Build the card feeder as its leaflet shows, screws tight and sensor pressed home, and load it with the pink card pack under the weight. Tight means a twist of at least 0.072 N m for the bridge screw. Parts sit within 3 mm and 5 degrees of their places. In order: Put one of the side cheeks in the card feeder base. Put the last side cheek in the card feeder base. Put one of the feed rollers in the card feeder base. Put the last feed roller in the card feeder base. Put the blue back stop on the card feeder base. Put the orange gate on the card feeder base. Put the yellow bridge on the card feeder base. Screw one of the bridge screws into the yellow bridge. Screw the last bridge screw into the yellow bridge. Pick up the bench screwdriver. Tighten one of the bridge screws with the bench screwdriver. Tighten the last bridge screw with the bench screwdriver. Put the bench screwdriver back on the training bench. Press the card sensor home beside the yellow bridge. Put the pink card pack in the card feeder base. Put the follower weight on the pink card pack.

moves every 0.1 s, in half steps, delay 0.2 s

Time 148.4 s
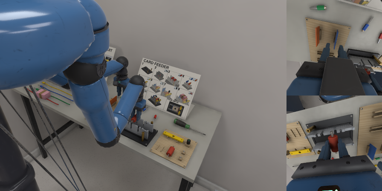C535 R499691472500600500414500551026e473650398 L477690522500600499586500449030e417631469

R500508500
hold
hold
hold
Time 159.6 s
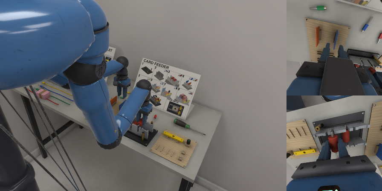C535 R509694466500600500414500551026e474650396 L477689522500600499586500449030e417631469

R499506499
R499510499
R499522499
R500532500
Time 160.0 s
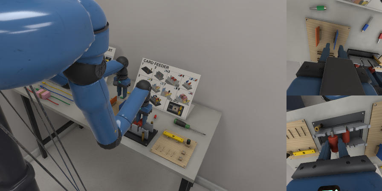C535 R509695466500600500414500551026e474650396 L477689522500600499586500449030e417631470

R500536500
R500534500
R500526500
R500520500
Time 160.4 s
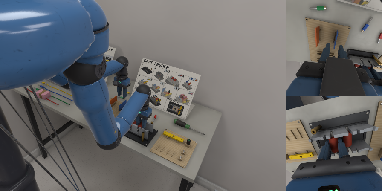C535 R509703466500600499414500551026e474650395 L477689522500600499586500449030e417631469

R497514500
R497508500
hold
hold
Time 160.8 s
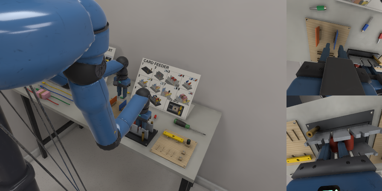C535 R508706467500600500414500551026e474650395 L477689522500600499586500449030e417631470

R500502500500500500515
R500502500500500500509
hold
R500500500
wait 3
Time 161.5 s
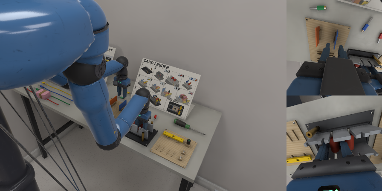C535 R508707467500600500414500551036e474650395 L477690522500600499586500449030e417631469

hold
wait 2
R500492500
R499482499
R501466499
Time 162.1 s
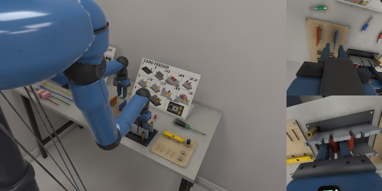C535 R508706467500600500414500551035e474650395 L477689522500600499586500449030e417631469

R501452499500498500505
R504444498
R510446498500494500500
R525462496500482500500
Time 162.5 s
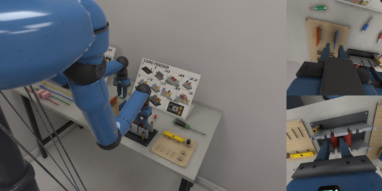C535 R509696466500600500414500550035e474650395 L477689522500600499586500449030e417631470

R539480492500472500500
R546494488500468500500
R547498486500466500500
R549498488500466500500
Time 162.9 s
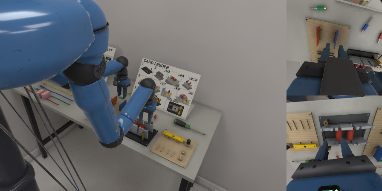C535 R516691465500600500406500534040e477649397 L477689522500600499586500449030e417631470

R549498488500466500500
R549500488499466499500
R549500490499466499500
R549500490500466500500
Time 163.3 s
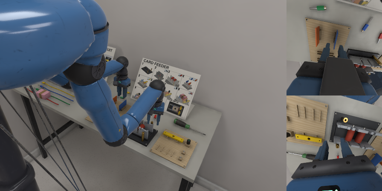C535 R527691462500600500400500508040e481648399 L477689522500600499586500449030e417631469

R549498488500466500500
R546500488501466499500
R543502488501466499500
R543502488499466499500
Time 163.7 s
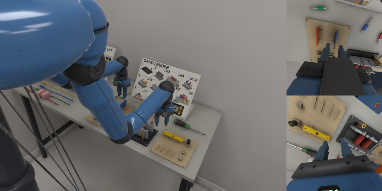C535 R538691460500600500402500481040e486647400 L477690522500600499586500449030e417631469

R543504488499466499500
R540506488500466500500
R539508487500468500500
R539508487500468500500
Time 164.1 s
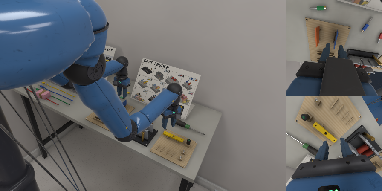C535 R547692457500600500410500457040e491645402 L477689522500600499586500449030e417631469

R539506487501466499500
R538506488501466499500
R538506488500466500500
R538506488500466500500
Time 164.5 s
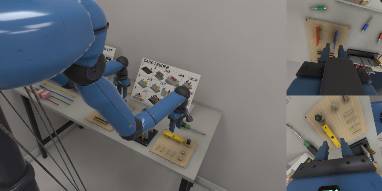C535 R556694454500600500424500435040e496643402 L477689522500600499586500449030e417631469

R538506488499468499500
R533504490500472497500
R528504490501476499500
R519502493500484500500
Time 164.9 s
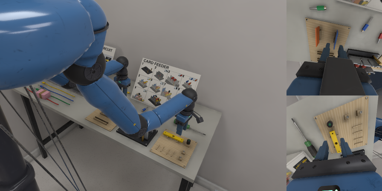C535 R564695452500600500442500419040e501641403 L477690522500600499586500449030e417631469

R511500497500490500500
hold
hold
hold
